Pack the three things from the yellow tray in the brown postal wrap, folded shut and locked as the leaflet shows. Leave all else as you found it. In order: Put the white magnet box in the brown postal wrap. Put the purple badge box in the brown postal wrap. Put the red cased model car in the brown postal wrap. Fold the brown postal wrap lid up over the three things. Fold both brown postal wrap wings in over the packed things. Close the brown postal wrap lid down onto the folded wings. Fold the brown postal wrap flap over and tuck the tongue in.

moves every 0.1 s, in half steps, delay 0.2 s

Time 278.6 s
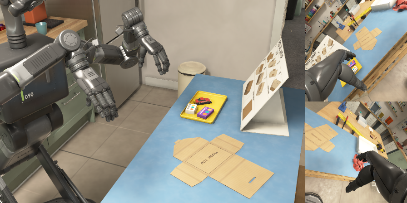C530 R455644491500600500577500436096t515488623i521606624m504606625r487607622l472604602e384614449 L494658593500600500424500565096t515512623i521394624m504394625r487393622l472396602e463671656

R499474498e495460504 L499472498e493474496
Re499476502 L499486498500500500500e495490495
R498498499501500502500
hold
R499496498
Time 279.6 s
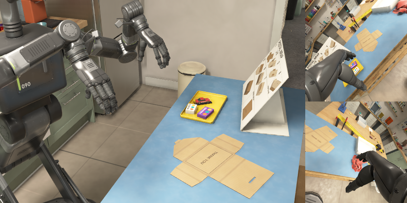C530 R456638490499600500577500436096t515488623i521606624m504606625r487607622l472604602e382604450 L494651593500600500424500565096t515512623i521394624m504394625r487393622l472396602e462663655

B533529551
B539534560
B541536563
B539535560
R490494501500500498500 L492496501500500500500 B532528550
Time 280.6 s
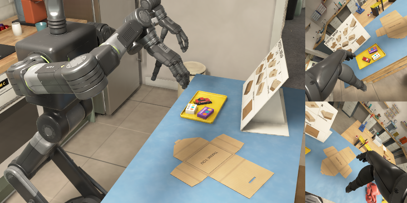C530 R509638523500600500592500461096t515488623i521606624m504606625r487607622l472604602e450603461 L516652632499600500408499539096t515512623i521394624m504394625r487393622l472396602e466663682

hold
hold
R504500500
hold
hold
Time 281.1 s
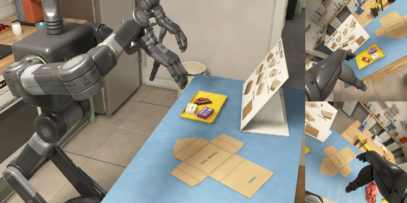C530 R509638522500600500592500461096t515488623i521606624m504606625r487607622l472604602e450604462 L516652631500600500408499540096t515512623i521394624m504394625r487393622l472396602e466663682

hold
hold
E499501
E489516
E470543
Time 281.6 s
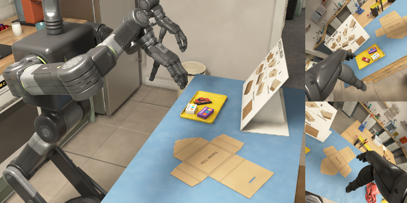C530 R508638522500600500592500461096t515488623i521606624m504606625r487607622l472604602e450604462 L515651631500600500408500540096t515512623i521394624m504394625r487393622l472396602e466663682

E451569
E444580
E453567
hold
hold
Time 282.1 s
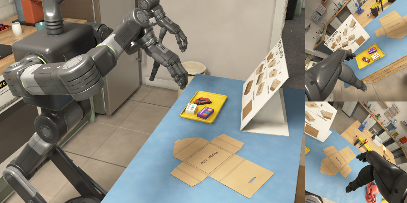C530 R508638522500600500592500461096t515488623i521606624m504606625r487607622l472604602e450604462 L515651631500600500408500540096t515512623i521394624m504394625r487393622l472396602e466663682

hold
hold
hold
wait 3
Li498500500m500512501r500507501l500501500
Li496500500m500543488r500533498l502518507
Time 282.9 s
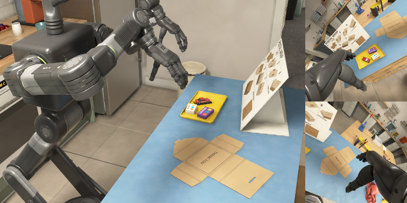C530 R508638522500600500592500461096t515488623i521606624m504606625r487607622l472604602e450604462 L515651631500600500408500540096t515512623i521394624m504394625r487393622l472396602e466663682

Li495500500m501558464r502561474l505549500
Lm502543455r502554453l507562474
Li498500500m502519466r504529453l505542454
Lm501504486
Lm500502493l501500481
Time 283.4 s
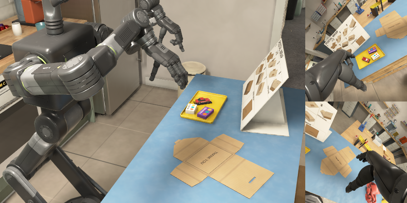C530 R508638522500600500592500461096t515488623i521606624m504606625r487607622l472604602e450604462 L515651631500600500408500539072t515512623i516396624m505454586r490458586l477457590e466663682

Lm500500496r500500494l501500493
Lm500500497
Ri498500500m500488501r500494501l500499500 Lr500500498
Ri496500500m500457488r500467498l502482507 Lr500500499
Ri495500500m501442464r502439474l505451500
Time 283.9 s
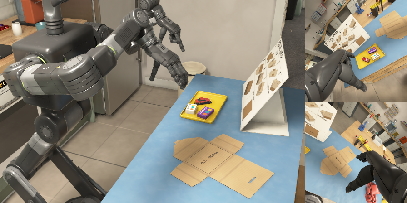C530 R508638522500600500592500461096t515488623i521606624m504606625r487607622l472604602e450604462 L515651631500600500408500540072t515512623i515394624m506456575r490460567l479461560e466663682

Rm502457455r502446453l507438474
Ri498500500m502481466r504471452l505458454
Rm501496486r502495473
Rm500498493r500499489l501500481
Rm500500496r500500495l501501493
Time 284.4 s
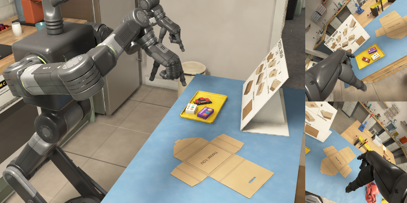C530 R508638522500600500592500461071t515488623i516605624m506544580r490540574l478538571e450604462 L515651631500600500408500540072t515512623i515394624m506456575r490460566l479461560e466663682

Rm500500497l501500496
R499502502504500501500
R498506509511502501500
R499512519519502501500e501510498
R497516530528504503500e501512496
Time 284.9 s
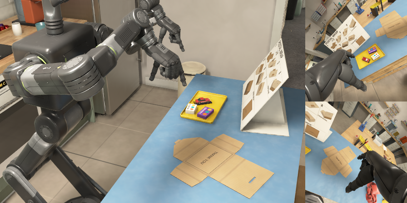C530 R508638523499600501592501461072t515488623i515606624m506544575r490540566l479539559e450604462 L515651631500600500408500540072t515512623i515394624m506456575r490460566l479461560e466663682

R496520540538506505500e500520492
R496520549547510507500e502528491
R494520557556514509500e501534489
R492514566563516513500e501540487
R487510571573520519500e499544486
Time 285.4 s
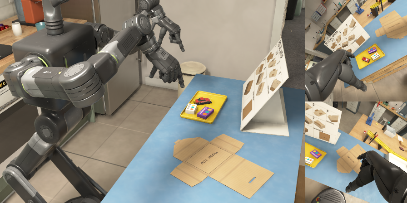C530 R508643533496595530589517458072t515488623i515606624m506544575r490540566l479539559e451608460 L515651631500600500408500540072t515512623i515394624m506456575r490460566l479461560e466663682

R485500574581524525500e496548484
R486488576586530532500e497550486
R487474571593534541500e495554487
R491462562599538550500e493562487
R498450550603540559500e488566484
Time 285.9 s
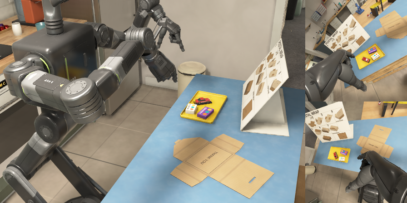C530 R504642554492556583572560466072t515488623i515606624m506544575r490540566l479539559e450619457 L515651631500600500408500540072t515512623i515394624m506456575r490460566l479461560e466663682

R506440533608542568500e484568484
R517432512610544578500e480568484
R528432489614542585500e476570485
R540438463615540591500
R553452439619538596500
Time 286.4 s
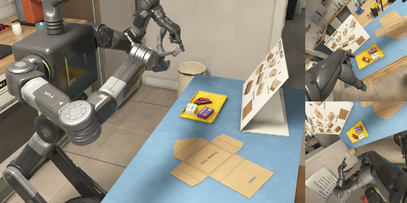C530 R507625564520473594521595523072t515488623i515606624m506544575r490540566l479539559e447634453 L515651631500600500408500540072t515512623i515394624m506456575r490460566l479461560e466663682

R560468417622534599500
R567484399626532600500
R575494388626530590500
R583496387620532575500
R591504387613536565500
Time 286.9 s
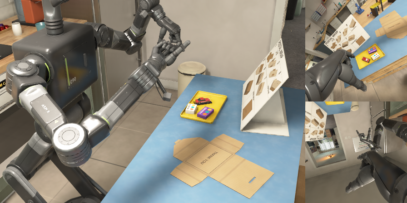C530 R524615544581450531480527594072t515488623i515606624m506544575r490540566l479539559e440650451 L515651631500600500408500540072t515512623i515394624m506456575r490460566l479461560e466663682

R591520387608538560500
R585550388601540559500
R570578394597542560500
R553600406592542562500
R534618423586540563500
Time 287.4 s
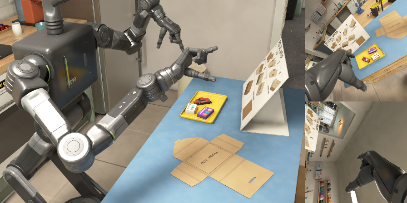C530 R547623515597502476520439576072t515488623i515606624m506544575r490540566l479539559e440661456 L516651631500600500408500539072t515512623i515394624m506456575r490460566l479461560e466663682

R518632442580538565500
R500638459572536565500e510526533
R486634477565532562500e509520529
R474628486559532562500e509518527
R465620490550530560500e508516525
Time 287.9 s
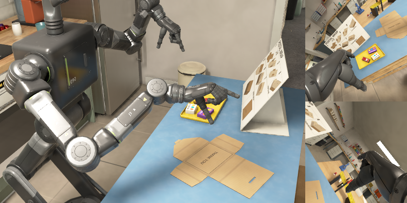C530 R552657499567569473574434513072t515488623i515606624m506544575r490540566l479539559e443669464 L516651631500600500408500540072t515512623i515394624m506456575r490460566l479461560e466663682

R457610486542528560500e506510517
R455596476532526556500e506502509
R453582470526524553500e507496502
R453568470518522549500e506494500
R457554476515518542500e506492499
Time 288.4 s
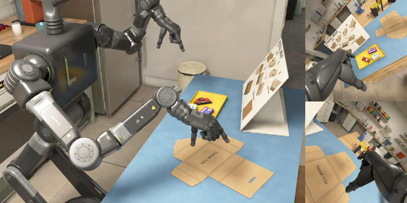C530 R541686496520598494594479474072t515488623i515606624m506544575r490540566l479539559e444673469 L516651631500600500408500540072t515512623i515394624m506456575r490460566l479461560e466663682

R463540483513514534500e504492499
R469528485511510526500e504494499
R477518489507508519500e504496499
R486510493503504512500
R493504496501502506500
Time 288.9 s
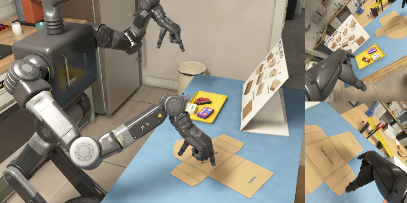C530 R531698492489599505592512462072t515488623i515606624m506544575r490540566l479539559e444671469 L516651631500600500408500540072t515512623i515394624m506456575r490460566l479461560e466663682

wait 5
R498498499
R498496499
hold
hold
hold
